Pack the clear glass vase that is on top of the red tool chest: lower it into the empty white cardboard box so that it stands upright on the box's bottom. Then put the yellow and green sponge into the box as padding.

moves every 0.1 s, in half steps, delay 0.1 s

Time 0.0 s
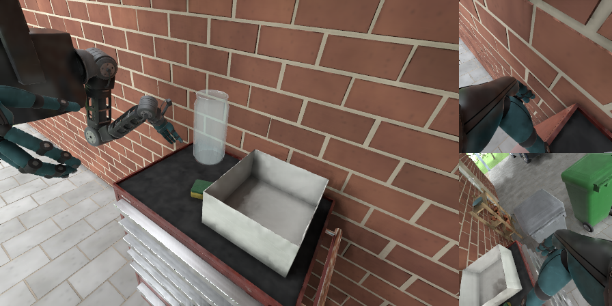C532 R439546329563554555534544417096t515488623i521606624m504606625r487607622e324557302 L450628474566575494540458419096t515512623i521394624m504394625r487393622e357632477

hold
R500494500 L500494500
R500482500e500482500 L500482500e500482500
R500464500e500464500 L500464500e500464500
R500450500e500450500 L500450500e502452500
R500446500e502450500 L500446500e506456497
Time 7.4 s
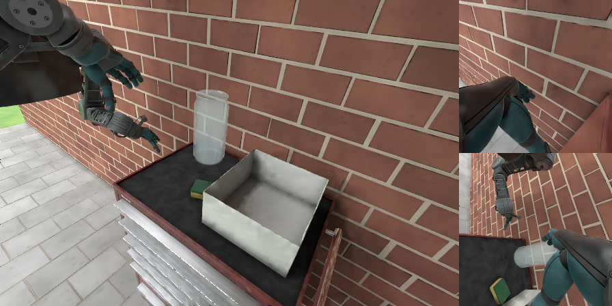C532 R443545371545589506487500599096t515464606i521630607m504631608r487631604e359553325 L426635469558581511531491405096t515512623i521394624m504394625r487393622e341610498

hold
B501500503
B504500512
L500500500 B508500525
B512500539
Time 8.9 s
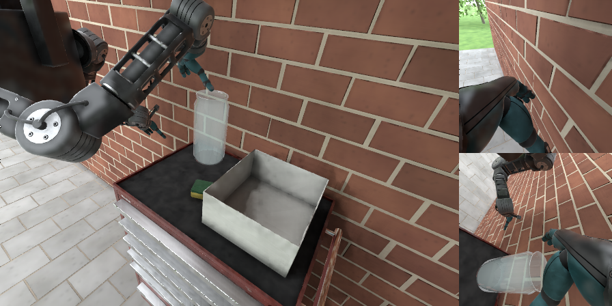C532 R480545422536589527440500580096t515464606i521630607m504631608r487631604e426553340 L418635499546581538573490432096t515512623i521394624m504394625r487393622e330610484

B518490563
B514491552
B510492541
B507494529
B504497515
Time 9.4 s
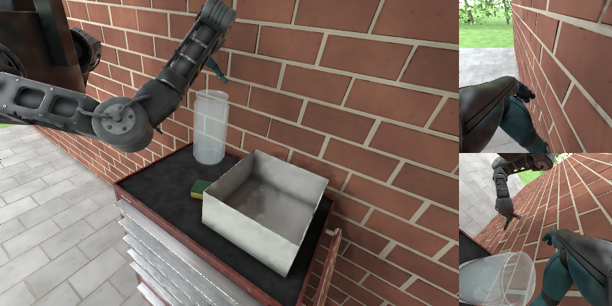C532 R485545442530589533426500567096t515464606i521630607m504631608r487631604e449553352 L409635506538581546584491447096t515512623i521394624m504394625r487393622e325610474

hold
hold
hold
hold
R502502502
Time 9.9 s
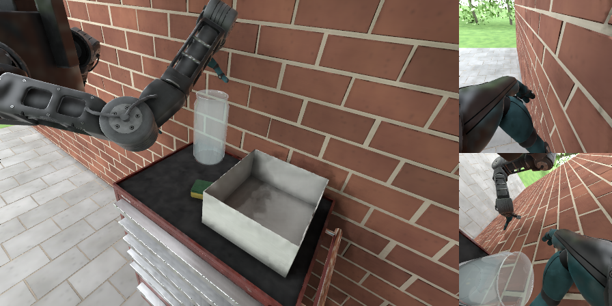C532 R486545444530589534425500566096t515464606i521630607m504631608r487631604e452553354 L408635506537581546585491449096t515512623i521394624m504394625r487393622e325610473

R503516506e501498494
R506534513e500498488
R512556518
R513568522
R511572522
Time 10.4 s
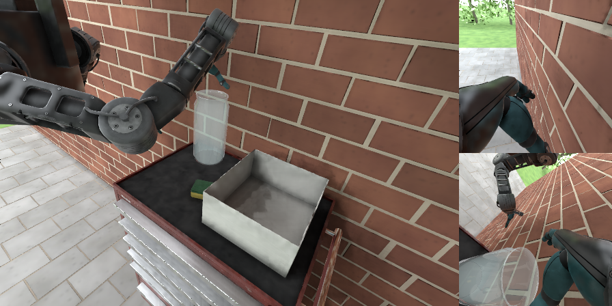C532 R488553446530589534425500566096t515464606i521630607m504631608r487631604e452553353 L409635506537581546585491449096t515512623i521394624m504394625r487393622e325610473

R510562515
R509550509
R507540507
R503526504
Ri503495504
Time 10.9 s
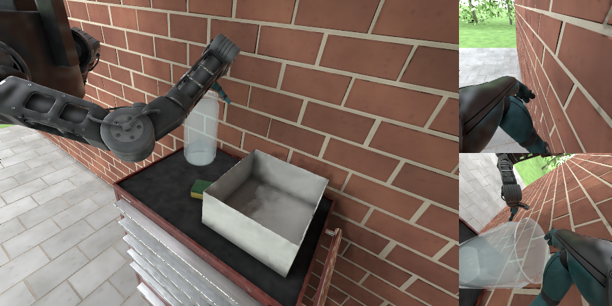C532 R490565450529589535425498566096t515464606i518635603m503632608r487631604e451559353 L409635506537581546585491449096t515512623i521394624m504394625r487393622e325610473

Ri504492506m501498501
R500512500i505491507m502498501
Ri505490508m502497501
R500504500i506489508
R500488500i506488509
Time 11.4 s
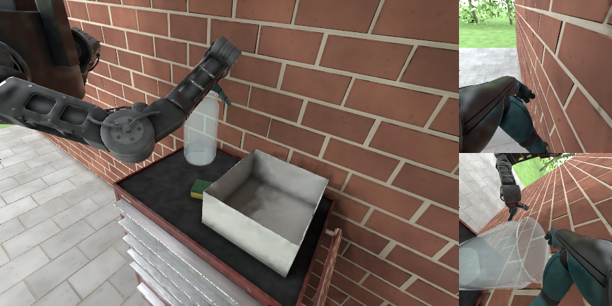C532 R490566450528589536425497566096t515464606i518635603m503631608r487631604e450560353 L409635506537581546585491449096t515512623i521394624m504394625r487393622e325610473

R500466500i506488509m502498501
R500442500i504490507m500501500
R495424495
R481418492498502498500i498504497
R460434485498506500500i497507495
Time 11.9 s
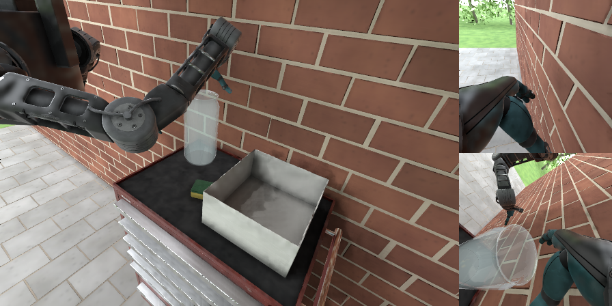C532 R489554449530589534425500566096t515464606i525622612m505630608r487631604e452554355 L409635506537581546585491449096t515512623i521394624m504394625r487393622e325610473

R439456474500510500500i497507496
R435478472500512500500
R446488477500510500500i499501499
R467494488e496512483
R485496494
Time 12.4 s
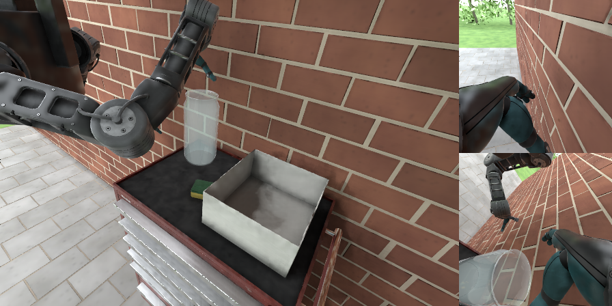C532 R477545444533589531431500572096t515464606i521630607m504630608r487631604e452552347 L409635506537581546585491449096t515512623i521394624m504394625r487393622e325610473

R496500498
hold
hold
R506518503
R509538507
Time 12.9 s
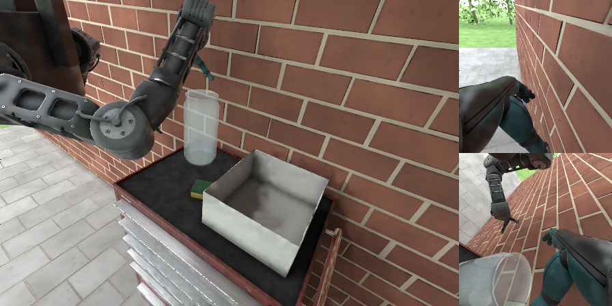C532 R475545443533589531431500572096t515464606i521629607m504630608r487631604e452553347 L409635506537581546585491449096t515512623i521394624m504394625r487393622e325610473

R515562510
R519572512
R517572512
R513562512
R509552509
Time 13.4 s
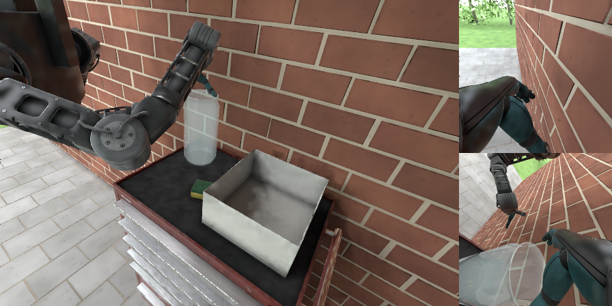C532 R479560446532589531431500572096t515464606i521629607m504630608r487631604e450560346 L409635506537581546585491449096t515512623i521394624m504394625r487393622e325610473

R507542507
R506524503
hold
hold
hold
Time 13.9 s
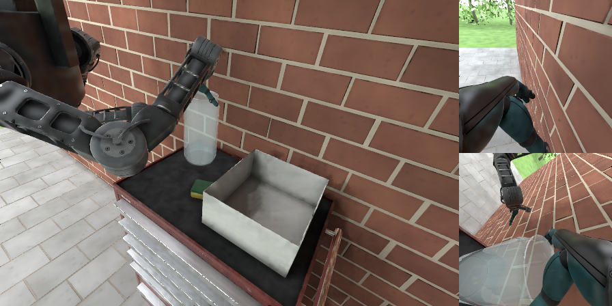C532 R480567447533589531431500572096t515464606i521629607m504630608r487631604e448564346 L409635506537581546585491449096t515512623i521394624m504394625r487393622e325610473

Rt500504504i500494505m500494505r500494505
Rt500512510i500488510m500488510r500488510
Rm500488509r500488510
Rt500509507i500503498m499488509r500488509
Rt501502503m499488508r500488508
Rt500499499i500494504m500499500r500498501
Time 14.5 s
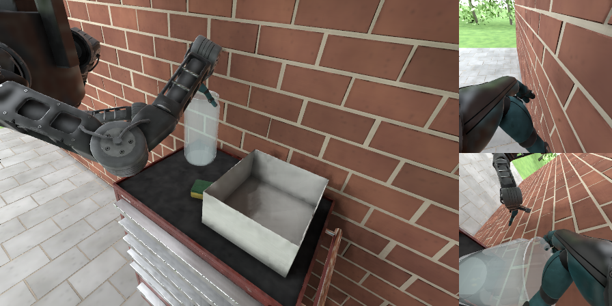C532 R480567447532589532430500572096t515474615i521625612m504618619r487619615e448564346 L409635506537581546585491449096t515512623i521394624m504394625r487393622e325610473

Rt500510503i500485508m501497498r501496501
Rt500525508i499478510m501495498r501501498
Rt502527509i499481507m500491501r501493502
Rt502523508i499480508m500487504
Rt503525506i499480507m500486504r500493503
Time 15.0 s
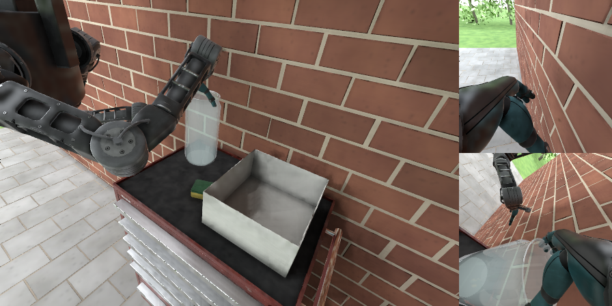C532 R480567447533589531431500572096t514483619i521615617m504614619r487615617e449564346 L409635506537581546585491449096t515512623i521394624m504394625r487393622e325610473

Rt502526506i499480507r500495502
Rt502527505m500488503
Rt501526505i500481506r501496502
R500504498
R500500498
R500496498t499525505m501488502r501494502
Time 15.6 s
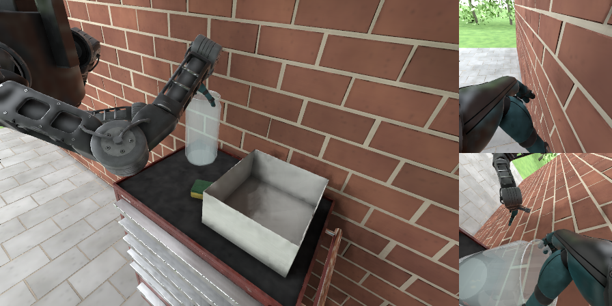C532 R480567447533589532431500572096t516485620i521613619m503611622r487612619e449563346 L409635506537581546585491449096t515512623i521394624m504394625r487393622e325610473

R502490500
R502478500
R500464500
R500450500t496526505
R500444500
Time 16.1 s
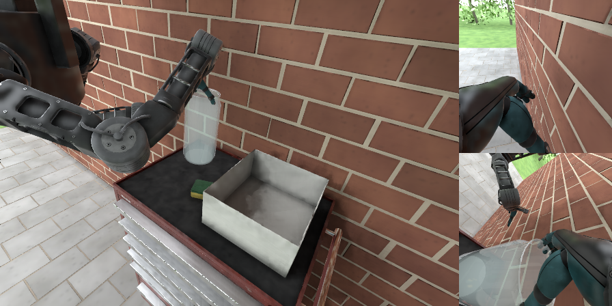C532 R480564447532589531431500572096t519485620i522613619m504611622r488611619e449562347 L408635506537581546585491449096t515512623i521394624m504394625r487393622e325610473

R500448500t493526505
R498458500
R500474500
hold
R500494500
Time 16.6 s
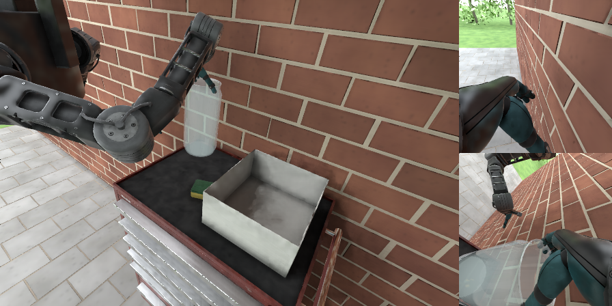C532 R480554447533589531431500572096t517483620i522613619m504611622r488611619e451556349 L408635506537581546585491449096t515512623i521394624m504394625r487393622e325610473

Rt494527505m501489502
hold
R500494500
R500480500500504500500
R502464498500510500500e503488506
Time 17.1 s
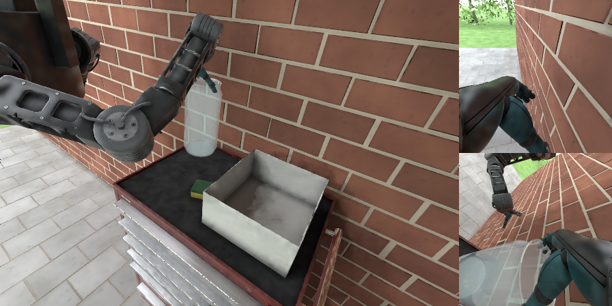C532 R480554447533589531431500572096t516483620i522612619m505610622r488611619e451556349 L408635506537581546585491449096t515512623i521394624m504394625r487393622e325610473

R507440495502516500500
R511426489502522500500
R525410477500528500500
R541408463500532500500i498483505r500493502
R557412449500534498500
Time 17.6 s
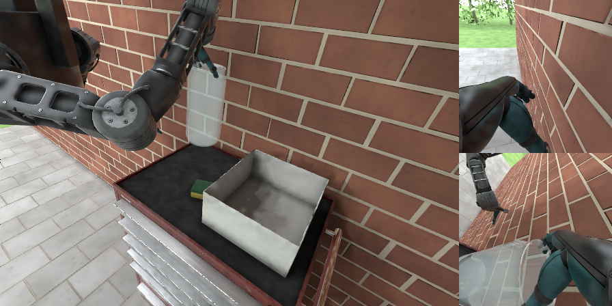C532 R483538444537589525445500583096t515483620i522612619m505610622r488611619e453549349 L408635506537581546585491449096t515512623i521394624m504394625r487393622e325610473

R566426440500534498500
R573444433500530500500
R577458429500528500500
R582470426500526500500
R584476424500524498500
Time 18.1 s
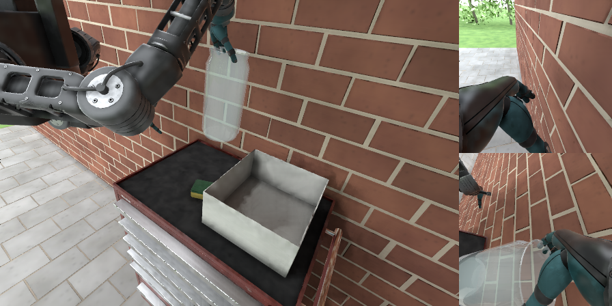C532 R501523428543589514469500595096t516483620i522612619m505610623r488611619e453537344 L408635506537581546585491449096t515512623i521394624m504394625r487393622e325610473

R584484424500522498500
R584488424500522498500
R584494424500520500500
R586498424500518500500t496526505i497484505r501493502
R586502424500518498500
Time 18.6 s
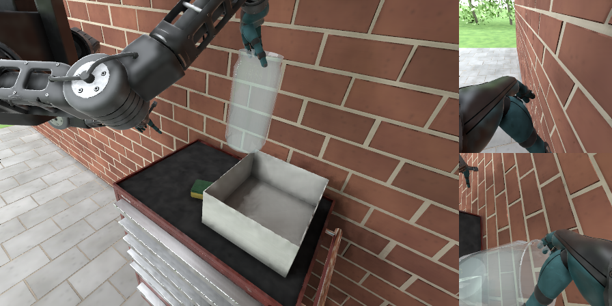C532 R523521409544589506487500599096t515483620i522612619m505610623r487611619e452531340 L408635506537581546585491449096t515512623i521394624m504394625r487393622e325610473

R584504424500518498500
R582506426500516498500
R582508428500514500500
R572510436500512500500
R561508447498510498500
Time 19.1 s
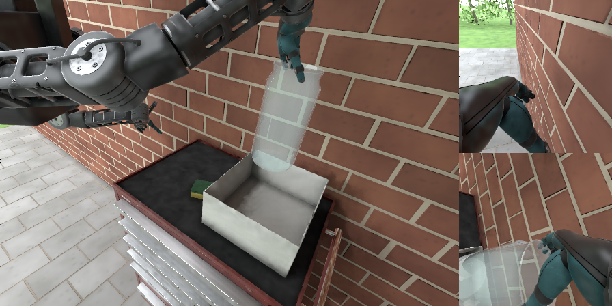C532 R544524389544590500501499600096t516483620i522612619m504610623r488611619e452524343 L408635506537581546585491449096t515512623i521394624m504394625r487393622e325610473

R545504463498508498500
R531498478
R515498490500504498500e486438565
Re489464539
R500496500
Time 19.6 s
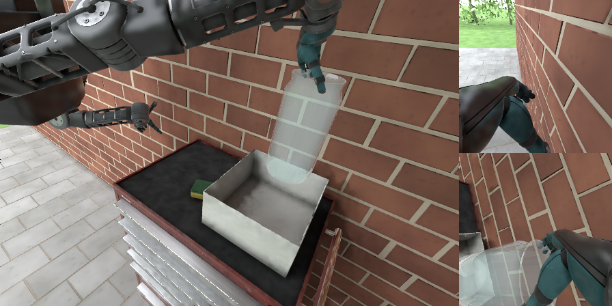C532 R553526382545589497507500600096t516483620i522612619m504610623r487611619e449510357 L408635506537581547585491449096t515512623i521394624m504394625r487393622e325610473

Rr501492503
hold
hold
R502498500t496525505r501490503e515534462
R502508500498500500500e520566436
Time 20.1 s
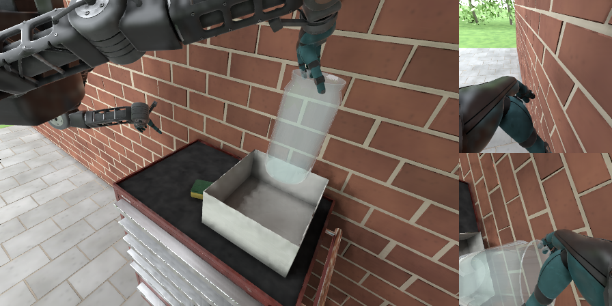C532 R553526381545589497507500600096t516483620i522612619m504610623r487611620e448507360 L408635506537581546585491449096t515512623i521394624m504394625r487393622e325610473

R502520498e517566442
R502536502498500500500e509558459
R505556507
R506578503498500500500
R504584500
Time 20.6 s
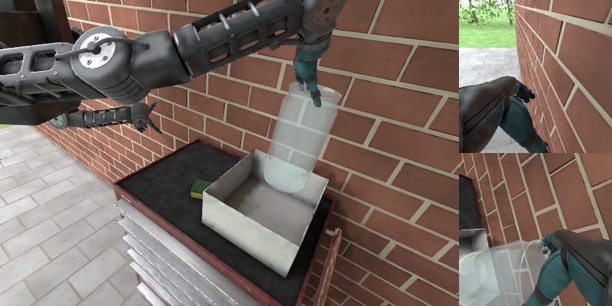C532 R553534382545589495507502600096t516483620i521612620m504610623r487610620e452522348 L408635506537581546585491449096t515512623i521394624m504394625r487393622e325610473

R502586500
R500584500
R500572500
R500554498
R502536500t494526504i498485504r502490503
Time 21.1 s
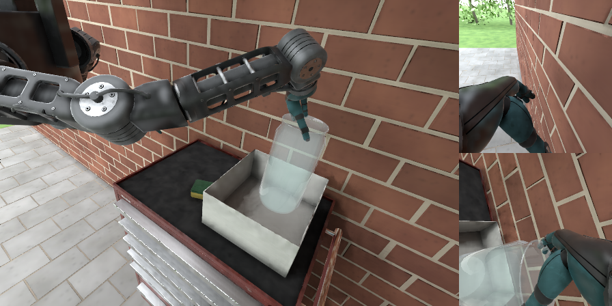C532 R554557383545589495507502600096t516483620i521612620m504610623r487610620e452539340 L408635506537581546585491449096t515512623i521394624m504394625r487393622e325610473

R502526500
R500522500
R500520500m501488501r501488503
R500512498
R502510498t496522505i498486505m501489502r501490503
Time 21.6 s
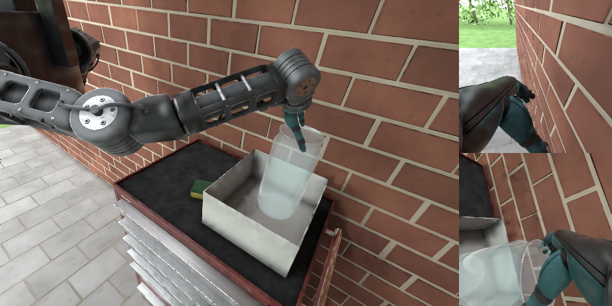C532 R554565383546589495507502600096t516485621i522613619m505611623r488611620e451544338 L408635506537581546585491449096t515512623i521394624m504394625r487393622e325610473

Rt499509503i499494503m501495501r501495501
R500510496t501500500i500501500m500501500r500501500
Rt501498498i500502498m500503498r500503498
Rt500497498i500504497m500505497r500505497
Rt502488493i500511490m500515488r500518487
R500504498500500500500t498486491i500515488m500512491r500513489
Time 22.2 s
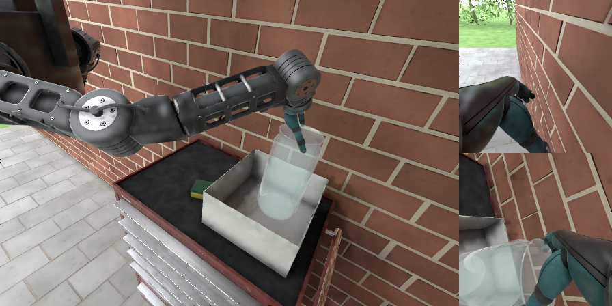C532 R554565382546589495507502600096t516481619i522617617m505614621r487614618e451545338 L409635506537581546585491449096t515512623i521394624m504394625r487393622e325610473

Rt500489492i499513488r500508492
Rt498496496i499505496r500501498
R500494500t499496496i500500501m500504496r500504497
R499480496t499497496i500498503
R495456495
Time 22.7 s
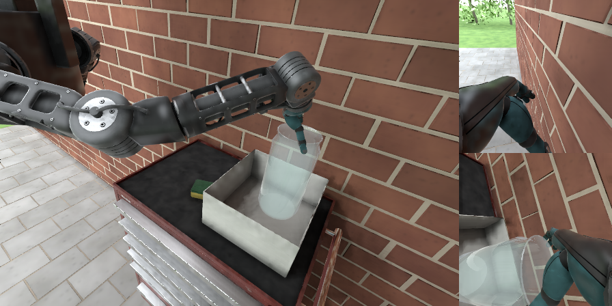C532 R554566382546589495507502600096t515467610i521631605m504627611r487628607e451545338 L409635506537581546585491449096t515512623i521394624m504394625r487393622e325610473

R488432497t500499498i500499501
R471420502t500501501i500499501r500498501
R442428511500502500500t500505504i500497502m500498501
R411452517500504502500t500504505i500495505m500496505r500495504
R388484522500504502500t500503504i500495504m500496504
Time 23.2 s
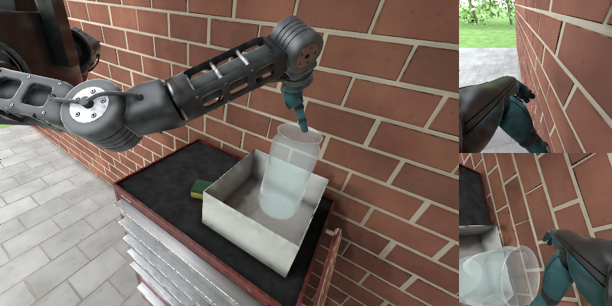C532 R550552382546589495507502600096t515464607i521629607m504630608r487630605e450541333 L409635506537581546585491449096t515512623i521394624m504394625r487393622e325610473

R380510525502504502500t500502503i500495504m500496504r500495504
R380532525502504502500t500503502i500495504m500494504r500495504
R384548526502506502500t500503502i500495504m500495504r500495504
R392564525501506504500t500503502i500495504m500495504r500496504
R401576522501504504500t500506505i500494504m499495504r500495504
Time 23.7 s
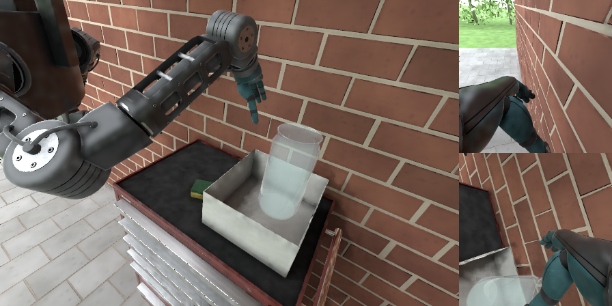C532 R522551387545589494511502599096t515470613i521622614m505623614r487623611e440552315 L409635506537581546585491449096t515512623i521394624m504394625r487393622e325610473

R409588521501504504500t500508505i500495504m499495504r500495504
R419596518502504502500t500509505i500495504m500495504r500494504
R427606517500504502500t500507503i500494503m500494503r500494504
R436610514500504502500t500507504i500493504m500494503r500494503
R444614513502504502500t500504502m500494503r500495503
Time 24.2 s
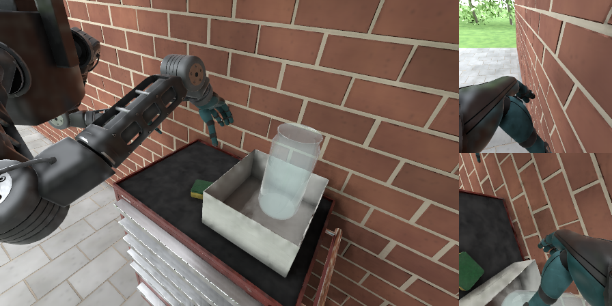C532 R497575393543590492516501599096t515481619i521613620m504615621r487614618e428562303 L409635506537581546585491449096t515512623i521394624m504394625r487393622e325610473

R452614510502504502500t500505503i500495503m500495503r500494503
R461608509m500498501r500496502
R469592506500502500500t500509503i500495502m500499500r500497501
R477568505500502500500t500502501i500498501m500498501
R486544502t500504501i500497501m500498500r500499500
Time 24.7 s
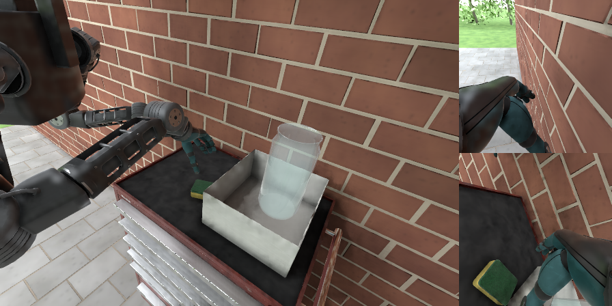C532 R486600395542590492518501598096t515487623i521607624m504608624r487607622e418571299 L409635506537581546585491449096t515512623i521394624m504394625r487393622e325610473

R494522501t500498499i500501500m500497501
hold
Rm500499501
hold
R502500500
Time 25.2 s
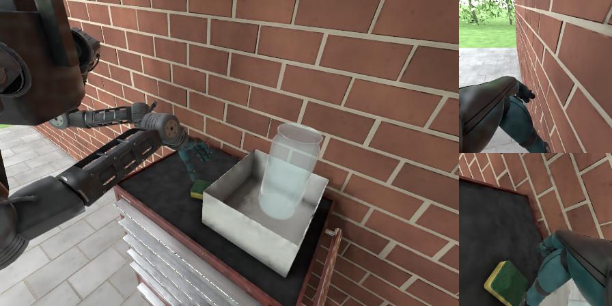C532 R483608396542590491519501598096t515489623i521605624m504605625r487606622e416574299 L409635506537581546585491449096t515512623i521394624m504394625r487393622e325610473

R504512499
R506528497
R511552495
R515570496
R517576494e493518507
R515568496e495514507
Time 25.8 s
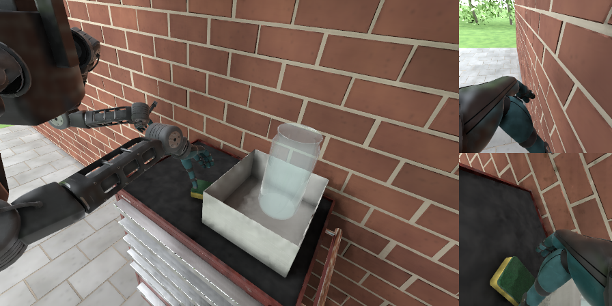C532 R485617395542591491519501598096t515489623i521605624m504605625r487606622e414576300 L409635506537581546585491449096t515512623i521394624m504394625r487393622e325610473

R513554496500500500500
R508544497
R506528499
hold
hold
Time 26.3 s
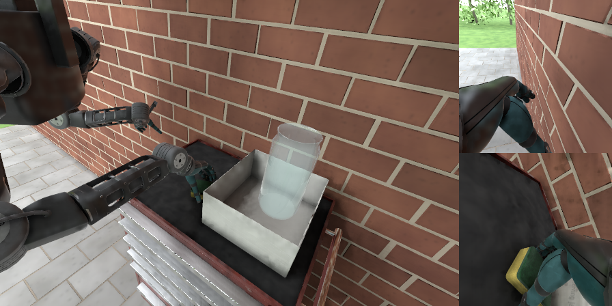C532 R488630394541591491519501598096t515489623i521605624m504605625r487606622e413580301 L409635506537581546585491449096t515512623i521394624m504394625r487393622e325610473

hold
Rt500512501i500493501m500491500r500491500
Rt500515501i500490501m500488500r500488500
Rt500513501i500489501m500489500r500488500
Ri500488500m500488500r500488500
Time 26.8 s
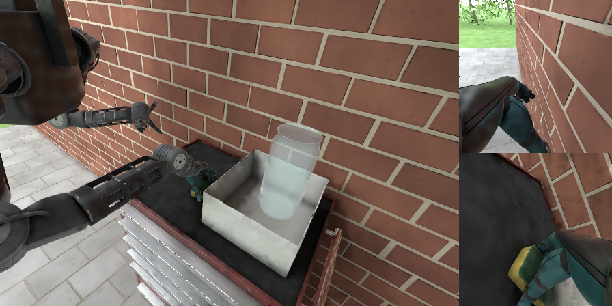C532 R488630394542591491519501598082t515499624i521597625m504596625r488596622e413580301 L409635506537581546585491449096t515512623i521394624m504394625r487393622e325610473

Rt500502499i500488500m500488500r500488500
Rt500501498i500489500m500488500r500488500
Rt500508499i500489500m500489500r500490500
Rt500510500i500495500m500495500r500495500
Rt500511500i500495500m500495500r500496500
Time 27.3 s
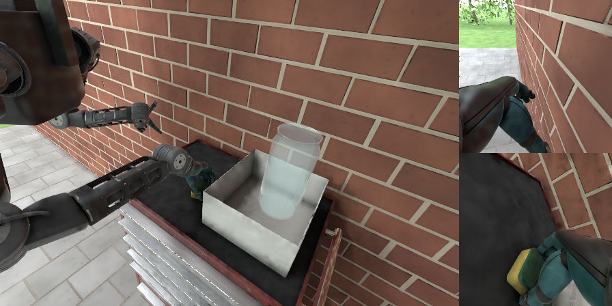C532 R488630394542591491519501598058t515507624i521580626m504580626r488579622e413580301 L409635506537581546585491449096t515512623i521394624m504394625r487393622e325610473

Rt500503500m500498499r500494500
Rt500507500i500494499m500496499
Rt500513499i500491499m500494499r500494500
R500496500
R500484500t500513499i500493499m500494499r500496500
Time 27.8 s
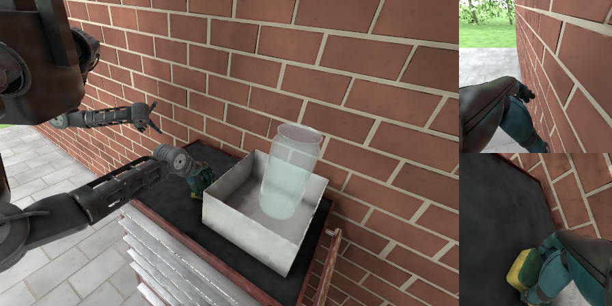C532 R488630394542591491519501598049t516512625i521576625m504576625r487574622e413580301 L409635506537581546585491449096t515512623i521394624m504394625r487393622e325610473

R500464500t500513498i500492499m500494499r500495500
R500442500t500511499i500493499m500494499r500495500
R500428500t500508499r500495499
R500422500t499506500i500496500m500496500r500495499e517472492
R500428500t499504500i500497500
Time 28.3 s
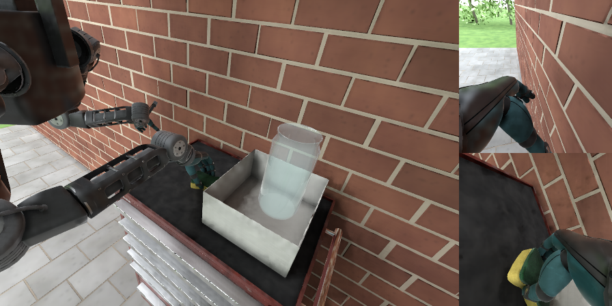C532 R488620394542591491519501598041t516516624i521572625m504572625r487570622e415577300 L409635506537581546585491449096t515512623i521394624m504394625r487393622e325610473

R500444500t499504500i500498500
R500464500t499504500r500497500
R500482502
hold
Rt499505500i500498500
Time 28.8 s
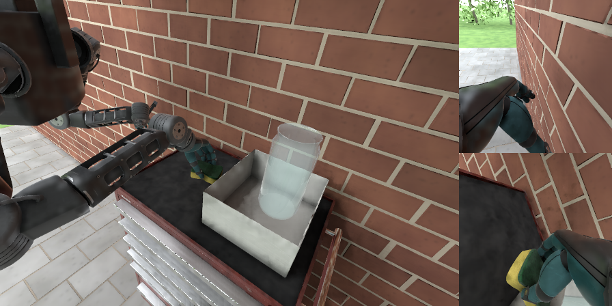C532 R488608394542591491519501598045t516512625i521572625m504572626r487567622e417573299 L409635506537581546585491449096t515512623i521394624m504394625r487393622e325610473

hold
R500500500
R500486498500498500500
R500466498498494502500t499506499
R507432495496488503500
